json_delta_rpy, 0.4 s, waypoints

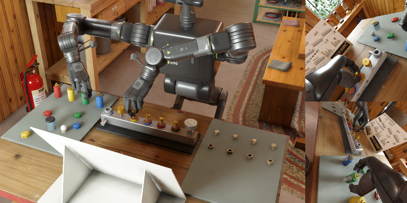R 433 -323 61, 0 1 -100, 65 76 0, 43, tips 15 18 124, 24 75 125, 6 75 125, -10 40 66, -22 39 59. L 507 -60 86, 0 0 -100, -93 38 0, 5, tips 15 -37 124, 23 -57 125, 5 -58 125, -10 -43 55, -22 -42 51. Base. Camera 1540 442 896, -77 -32 -56, -38 92 0

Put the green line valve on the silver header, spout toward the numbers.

{"right": {"position": {"x": -0.3, "y": -0.1, "z": -0.4}, "rotation": {"roll": 0.0, "pitch": -0.1, "yaw": 0.0}, "grip": 0.34, "thumb": {"thumb_x": 0.0, "thumb_y": 7.0, "thumb_z": 0.0}, "index": {"index_x": 0.0, "index_y": -7.0, "index_z": 0.0}, "middle": {"middle_x": 1.0, "middle_y": -7.0, "middle_z": 0.0}, "little": {"little_x": 0.2, "little_y": -0.1, "little_z": 0.0}}, "left": {"position": {"x": 0.0, "y": 0.5, "z": -0.9}, "rotation": {"roll": 0.0, "pitch": 0.1, "yaw": 0.0}, "grip": 0.00, "thumb": {"thumb_x": 0.0, "thumb_y": -7.0, "thumb_z": -2.0}, "index": {"index_x": 0.0, "index_y": 3.0, "index_z": -1.0}, "middle": {"middle_x": 0.0, "middle_y": 4.0, "middle_z": -1.0}, "ring": {"ring_x": -0.2, "ring_y": -0.3, "ring_z": -0.2}, "little": {"little_x": 0.4, "little_y": 0.0, "little_z": 0.0}}}
